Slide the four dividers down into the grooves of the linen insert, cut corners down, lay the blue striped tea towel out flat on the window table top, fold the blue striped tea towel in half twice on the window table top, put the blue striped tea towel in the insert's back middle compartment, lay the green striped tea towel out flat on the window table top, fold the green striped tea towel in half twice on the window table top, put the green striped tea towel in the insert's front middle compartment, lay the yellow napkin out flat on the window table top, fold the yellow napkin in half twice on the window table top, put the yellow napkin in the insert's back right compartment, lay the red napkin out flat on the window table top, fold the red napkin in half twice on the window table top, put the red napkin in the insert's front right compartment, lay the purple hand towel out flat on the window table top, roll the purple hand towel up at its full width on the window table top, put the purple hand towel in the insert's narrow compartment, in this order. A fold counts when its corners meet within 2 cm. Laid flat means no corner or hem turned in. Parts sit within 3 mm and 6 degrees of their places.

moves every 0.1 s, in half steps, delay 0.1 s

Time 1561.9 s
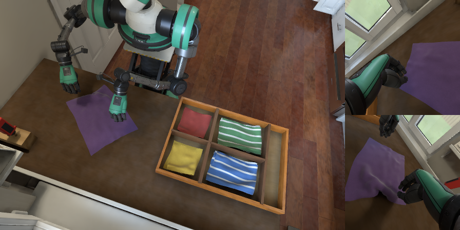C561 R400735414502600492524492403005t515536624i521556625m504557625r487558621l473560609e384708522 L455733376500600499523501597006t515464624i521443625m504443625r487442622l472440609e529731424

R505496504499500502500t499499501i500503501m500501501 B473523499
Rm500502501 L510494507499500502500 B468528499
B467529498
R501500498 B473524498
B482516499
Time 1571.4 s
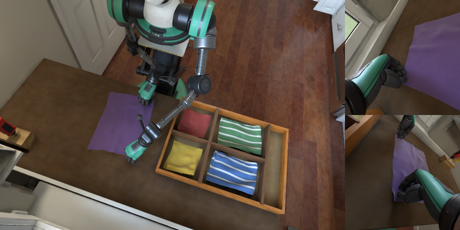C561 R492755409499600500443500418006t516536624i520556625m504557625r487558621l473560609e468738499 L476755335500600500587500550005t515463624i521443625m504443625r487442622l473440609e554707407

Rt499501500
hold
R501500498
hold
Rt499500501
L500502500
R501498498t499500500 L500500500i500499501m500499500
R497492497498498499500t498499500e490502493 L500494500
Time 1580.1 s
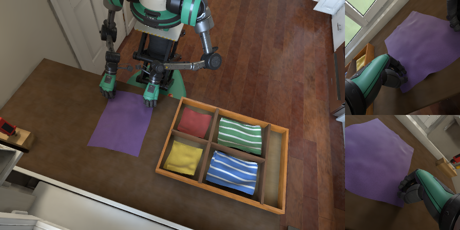C561 R441755422500600499468499405005t515537624i521557625m504558625r487558621l473560609e425735522 L491755411500600499533501594006t515464625i520442626m504443625r487442622l472440609e579723463

R506504529 L506504523
R508504529t499498500 L507504521
R509504527 L507504521501502498500
R509504527500502500500 L507504521
R507504527 L506504523
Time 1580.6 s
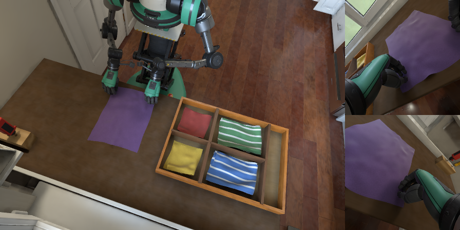C561 R443755428500600499467499406006t515537624i521557625m504558625r487558621l473560609e426736527 L493755415500600499534501594006t515463625i521442626m504443625r487442622l472440609e581723465

R507504527 L506504523502502501500i500500499
R509504527502502499500t500498501 L507504521t500500499
R508504529 L507504521m500499500
R508504529i500501500 L507504521t500501500i500500501
R507504527 L507504521501502498500
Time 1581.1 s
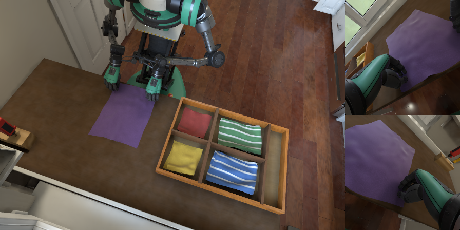C561 R445755435500600499465499406005t515537624i521557625m504558625r487558621l473560609e426736534 L494755421499600499535501594006t515463624i521442625m504443625r487442622l472440609e585723467

R509504527502502501500 L506504523
R509504527 L508504523
R507504527i500499500 L507506521i499500500
R506504523 L506504516500502500500
R505504518t500497501 L504504514
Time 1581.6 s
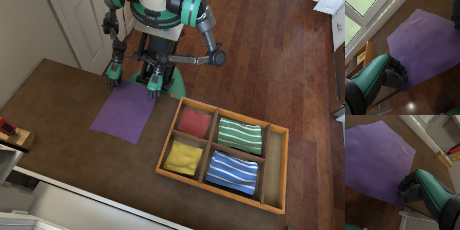C561 R447755441500600500464500407006t515537624i521558625m504558625r487558621l473560609e426736538 L496755425500600499536501593007t515464624i521443626m504442625r487442622l472440609e587723469

R503504511500502500500 L503504511
R502504509t500497500 L502504507502500499500
Rt500496500 Lm500501500
hold
Li501501499
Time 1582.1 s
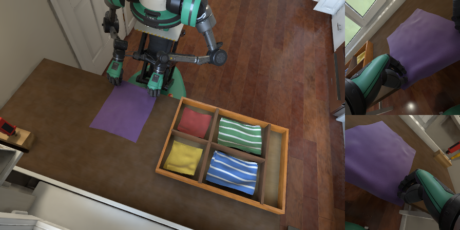C561 R447755443500600499463499407007t515536624i521557625m504557625r487558621l473560609e426736541 L496755427500600499536501593007t515464624i520442626m504442625r487442622l472440609e588723470

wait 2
Rt500499501 Lm500499500
hold
R500498500 L500498500i500499501
R500488500 L500488500
R501476498t500499500 L501476498
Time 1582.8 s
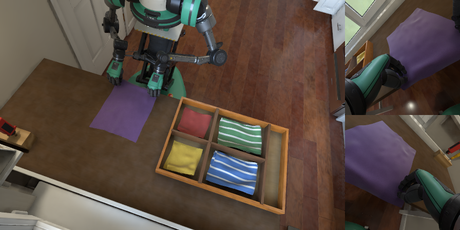C561 R447755443500600500463500407007t515535625i521557625m504557625r487558621l473560609e426736541 L496755427500600500537500593006t515464624i521443625m504442625r487442622l472440609e588723470

R501470498t500501500 L500472500
R500476500 L500478500
R500486500t500502500 L500488500
hold
R500500500
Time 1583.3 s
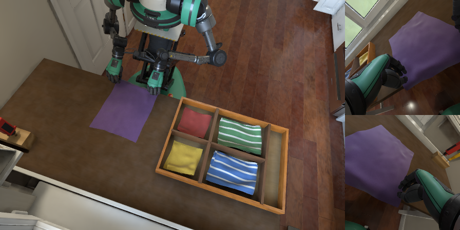C561 R447750443500600500463499407006t515536625i521557625m504557625r487558621l473560609e427736538 L496750427500600500536500593006t515464624i521442626m504442625r487442622l472440609e587722469

hold
hold
hold
L499500498
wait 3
R499498502496498501500t500495500i500505500m500505500r500505500l500505500 L499500502495502503500t500506500i500494500m500494500r500494500l500494500
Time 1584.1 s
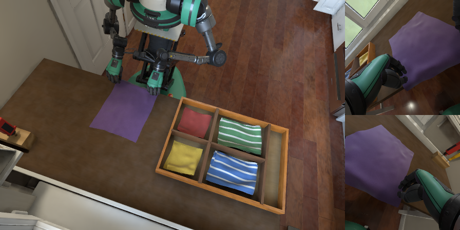C561 R447750443500600500463500407006t515537625i521557625m504557625r487558621l473560609e427736538 L496750427500600500536500593006t515464624i521442626m504442625r487442622l472440609e587722468

R501498502491496502500t500489500i500511500m500510500r500509500l500510500 L499498502493504504500t500512500i500489500m500489500r500492499l500491500
R501496502487494502500t500485500i500515500m500515500r500511500l501510500 L501496504488504507500t500516500i500484500m500485500r500488500l498485500
R503496503482492503500t500483500i500517500m500516500r500513500l499515500 L501494504485506510500t500517500i500483500m500483500r500486500l500486500
R501496502478490504500t500483499i500517500m500517500r500516501l500518500 L501496504482508512500t500516500i500484500m500485500r500482500l500483500
R501494504476488504500r500513501 L501496502478508512500m500490500r500488500
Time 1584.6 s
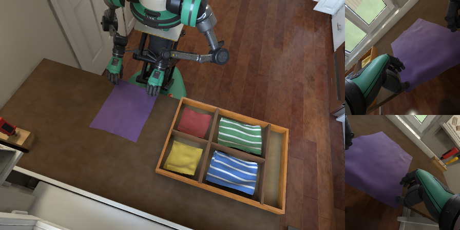C561 R448749443497599487469486406048t515516625i521579626m504579625r487576622l472580610e423734546 L496749427493599488540514590050t515485624i521420626m504421625r487423622l472419609e592720472

R501494504474488503500r500509500 L503496503478508512500r500493500
R501496502474488503500t500497500 L503496505478508512500
R501496502474488503500 L501494504477508514500
R501496502474488505500 L501496504477510514500r500499500
R503496505472488504500 L501496502477510514500
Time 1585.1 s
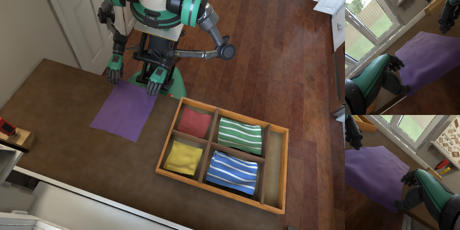C561 R448748443497594467479467408060t515509624i521584625m504584625r487584622l473587610e419730556 L496747427481594471544534583060t515491624i521416626m504416625r487416622l472413609e599716476

R503496505472488503500 L501496502478508512500e527480516
R501496502474488503500 L501496502478508512500
R500496500474488505500 L501496502477508514500
R502496501474490505500 L502496501477510514500
R501496502474490503500 L501496502478510512500
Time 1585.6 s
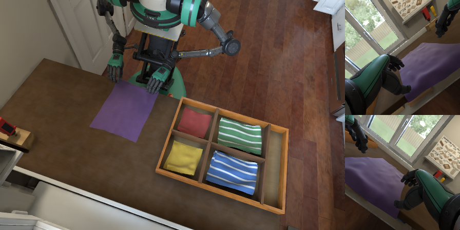C561 R449746442498582443492443418060t515509624i521584625m504584625r487585622l473587610e417723569 L496746427466582454545557569060t515491624i521416626m504416625r487415622l472413609e607711482

R501496502474488503500 L501496502478508512500
R499496502474488503500 L503498503477508514500
R501498502474488503500 L503498503477508514500
R503500505474488503500 L505500505477508514500
R507502512473488501500 L505502512477510514500e505496512
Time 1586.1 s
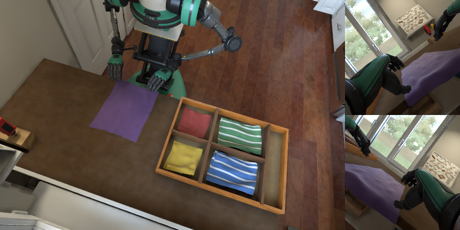C561 R449745442503567426502426433060t515509624i521584625m504584625r487585622l473587610e431723577 L496744428453567442541575552060t515491624i521416626m504416625r487415622l472413609e609710489

R509508521473488499500 L505506520479510517500e505494504
R513512529473488499500 L507508525480512519500e504494499
R515512529474490497500 L508510529480512519500e503496497
R513510529474490497500e551494498 L508512531481512517500
R511510528472488496500e513500498 L508510531481512517500
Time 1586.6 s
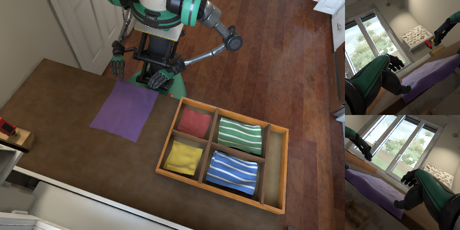C561 R452746448511550414505413451060t515509624i521584625m504584625r487585622l473587610e457722580 L497746433440549437534587535060t515491624i521416626m504416625r487415622l472413609e610709489

R510516530472488496500e495504495 L508516531482510520500
R511524526474490495500e490510491 L507524527482510520500
R508536517478494496500e484518483 L503538519485506517500
R505546505484496498500e480524476 L499550510488504511500
R504546501488498497500e478522475 L496548505491502508500
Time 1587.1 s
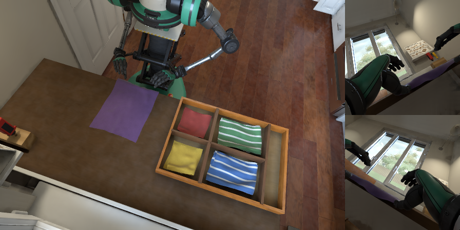C561 R455753454519528406506404473060t515509624i521584625m504584625r487585622l473587610e457724577 L498753440428527436521596518060t515491624i521416626m504416625r487415622l472413609e605715489

R504540501492500498500e477518479 L497538503494500507500
R504530501494500498500e480512484 L499528502496500505500
R502520501496500499500e483510487 L500520500497500503500
R500510500 L500510500
hold
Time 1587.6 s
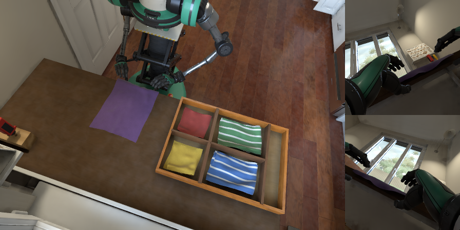C561 R456760454520522405504403478060t515509624i521584625m504584625r487585622l473587610e453727573 L498760441427522435516598514060t515491624i521416626m504416625r487415622l472413609e600720489

R500500500
hold
hold
R499498498 L499500496
R497496495e486502498 L498500493
R496496491e478504498 L497498489
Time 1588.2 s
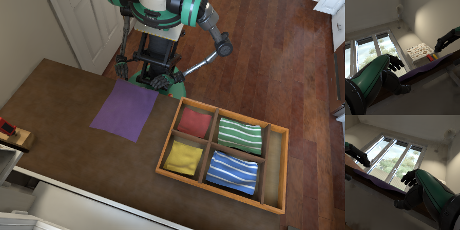C561 R455760454520522405504403478060t515509624i521584625m504584625r487585622l473587610e451728573 L498760440427522435517598514060t515491624i521416626m504416625r487415622l472413609e600720489

R495496488e478504496 L496496486
R496494486e483504493 L496496484
R494492486e481504493 L495496482
R496496486e482506491 L495496482
R496496486e482506491 L495494482
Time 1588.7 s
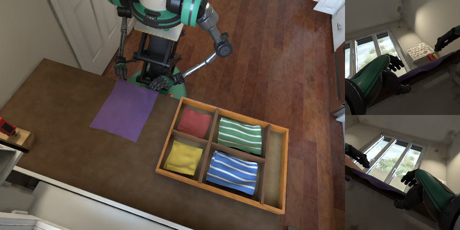C561 R454759451520523405504403478060t515509624i521584625m504584625r487585622l473587610e447728572 L497759436427522435517598514060t515491624i521416626m504416625r487415622l472413609e599720488

R496492486498500501500e483504493 L496492484
R495488488e485502496 L497490489
R498488493e489500501 L498486493
R499486496 L499482498
R501484498 L500480500
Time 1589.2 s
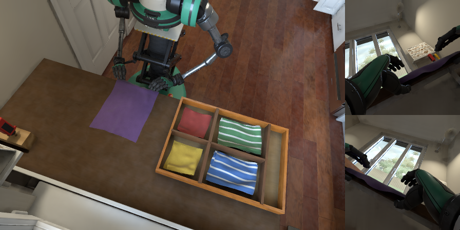C561 R453756448520522404505402479060t515509624i521584625m504584625r487585622l473587610e443729570 L496757433427522435517598514060t515491624i521416626m504416625r487415622l472413609e599720486

R500482500 L501478502
R501482502 L501480504
R501482504t500503500 L500482506
R501484504 L502482507t500496500
R501488504t500501500 L503488505
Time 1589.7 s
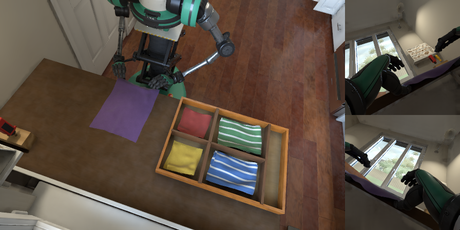C561 R453752448520522404505402479060t515509624i521584625m504584625r487585622l473587610e443728572 L496752434427522435517598514061t515492624i521416626m504416625r487415622l472413609e601718486

R501490502 L503492503
R501494502
L502496501
R500498500
hold
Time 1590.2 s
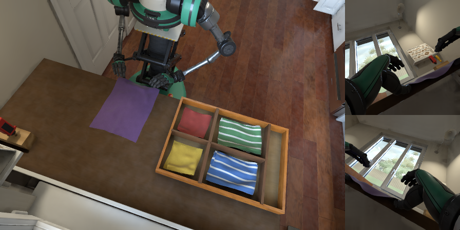C561 R454750449520522404505402479060t515509624i521584625m504584625r487585622l473587610e443727573 L497750435427522435517598514060t515491624i521416626m504416625r487415622l472413609e603717486

hold
R500502500t500503500i500497500m500497500r500497500l500498500 L499504502t500497500i500502500m500503500r500503500l500503500
R501506502t500505500i500495500m500495500r500495500l500496500 L499506502t500495500i500504500m500505500r500505500l500505500
R501508502t500505500i500495500m500495500r500495500 L499508502t500495500i500504500m500505500r500505500l500505500
R501508502t500505500i500495500m500495500r500495500l500497500 L499508502t500496500i500505500m500505500r500505500l500505500
R500508500t500504500i500495500m500495500r500495500l500497500 L499508502t500496500i500505500m500505500r500505500l500505500
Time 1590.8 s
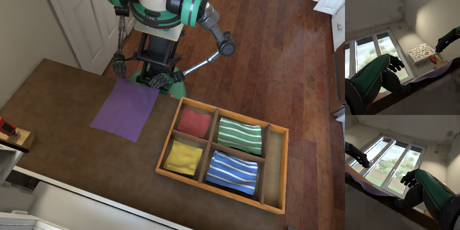C561 R454751449520522404505402479051t515513624i521580625m504580625r487580622l473583610e443728573 L497751435427522435517598514052t515486624i521419626m504420625r487420622l472418609e602717486

R500510500t500504500i500495500m500495500r500495500l500497500 L499506502t500496500i500505500m500505500r500505500l500505500
R499508502t500504500i500495500m500495500r500495500l500497500 L499506502t499496500i500506500m500505500r500505500l500505500
R499508502t500504500i500495500m500495500r500495500l500497500 L499508502t499496500i500506500m500505500r500505500l500505500
R499508502502500499500t500504500i500495500m500495500r500495500l500497500 L502508501t500496500i500506500m500505500r500505500l500505500
R499506502t500504500i500495500m500495500r500495500l500497500 L502508501t500496500i500506500m500505500r500505500l500505500
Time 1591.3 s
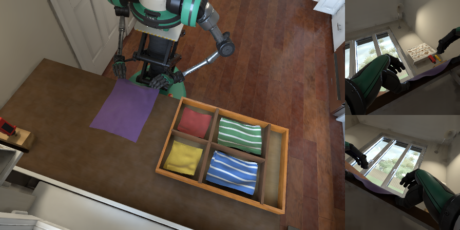C561 R454754449520522404505402479037t515520624i521572625m504572625r487572622l473578610e443728572 L496753435427522435517598514037t515481624i521428626m504428625r487427622l472426609e601718487

R501506502t500504500i500495500m500495500r500495500l500497500 L500508500t500496500i500506500m500505500r500505500l500505500
R499508502t499504500i500495500m500495500r500495500l500497500 L499508502t500496500i500506500m500505500r500505500l500505500
R499508502t499504500i500495500m500495500r500495500l500497500 L501508502t500496500i500506500m500505500r500505500l500505500
R498506501t500504500i500494500m500495500r500495500l500496500 L501508502t500495500i500506500m500505500r500505500l500505500
Rt500504500i500494500m500495500r500495500l500496500 Lt500495500i500506500m500505500r500505500l500505500
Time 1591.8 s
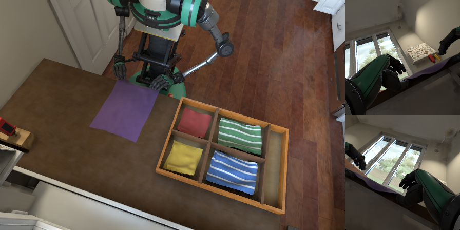C561 R454756450520522405504403478023t515526624i521564626m504564625r487564622l473573610e443728572 L497755436427522435517598514023t515475624i521437626m504436625r487436622l472434609e601719487

Rt500505500i500494500m500495500r500495500l500496500 Lt500495500i500507500m500505500r500505500l500505500
Rt500505500i500494500m500495500r500494500l500495500 Lt500495500i500507499m500505500r500506500l500505500
Rt500505500i500494500m500495500r500494500l500495500 Lt500495500i500507499m500505500r500506500l500505500
Rt500505500i500494500m500495500r500494500l500495500 Lt500495500i500506499m500505500r500506500l500505500
Rt500505500i500494499m500495500r500494500l500494500 Lt500495500m500505500r500506500l500505500
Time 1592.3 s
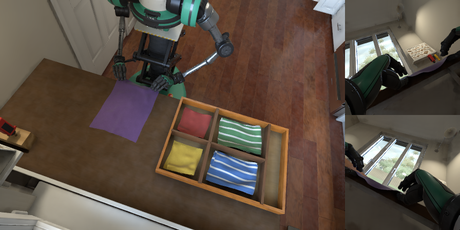C561 R453756450520522405504403478008t515533624i521555626m504556626r487556622l473566610e443728572 L497756436427522435517598514006t515467624i521448625m504444625r487444622l472443609e600719487

Rt500505500i500493498m500494500r500494500l500494500 Lt500495500i500504499m500505500r500506500l500505500
Rt500505500m500494500r500495499l500494500 Lt500494500m500505500r500505500l500505500
Rt500506500m500495499l500494500 Lt500494500m500505500
Rt500504499i499499500m500497499l500493500 Lt500492499i499503499
Rt501513496i499493498m500495497l500492499 Li499501500m500502499
